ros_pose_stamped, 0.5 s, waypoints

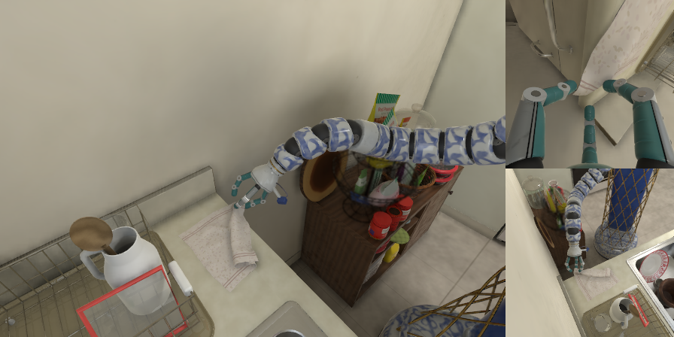R 873 -162 931, 68 26 -68, 66 18 73, 46, tips 0 -31 147, 27 15 146, -27 15 147. Camera 733 441 1573, 12 -76 -64, -99 -12 -4
pose: {position: {x: 0.8726, y: -0.1619, z: 0.9305}, orientation: {x: 0.547, y: 0.736, z: 0.335, w: 0.215}}
gripper: {position: 0.0463}
thumb: {thumb_x: 0.0000, thumb_y: -0.0311, thumb_z: 0.1467}
index: {index_x: 0.0273, index_y: 0.0154, index_z: 0.1463}
middle: {middle_x: -0.0271, middle_y: 0.0153, middle_z: 0.1466}

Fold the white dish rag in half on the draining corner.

pose: {position: {x: 0.8684, y: -0.1659, z: 0.9324}, orientation: {x: 0.547, y: 0.736, z: 0.335, w: 0.215}}
gripper: {position: 0.0466}
thumb: {thumb_x: 0.0000, thumb_y: -0.0308, thumb_z: 0.1467}
index: {index_x: 0.0275, index_y: 0.0154, index_z: 0.1463}
middle: {middle_x: -0.0276, middle_y: 0.0153, middle_z: 0.1467}
